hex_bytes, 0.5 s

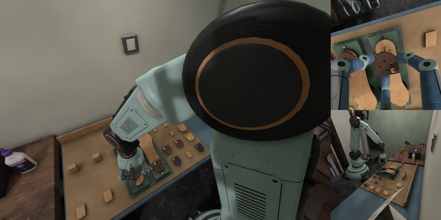R -123 563 244, 0 100 0, -97 0 23, 46, tips 0 -33 146, 27 14 146, -26 15 146. Base. Camera 676, 0 68 73, 100 0 0

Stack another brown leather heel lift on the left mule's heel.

8557D08DE7FF8007E6C81800800800800800800800800800800800800
